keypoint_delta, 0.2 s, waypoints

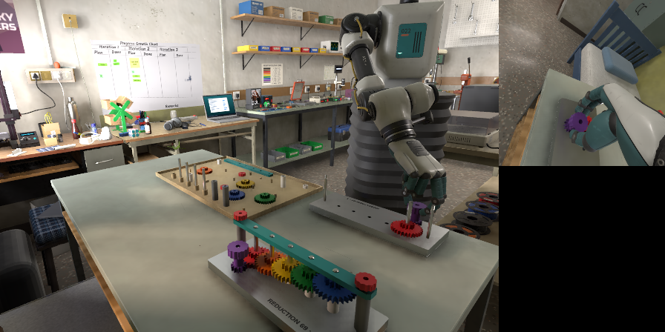R 349 275 576, -2 100 0, 34 0 -94, 29, tips 16 23 125, 24 67 125, 7 68 126, -10 43 56, -22 42 50. Base. Camera 1160, -1 30 95, 100 3 0

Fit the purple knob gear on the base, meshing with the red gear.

R500503500505499485495499514t501513498i499494499m500494498r500500500l500500500
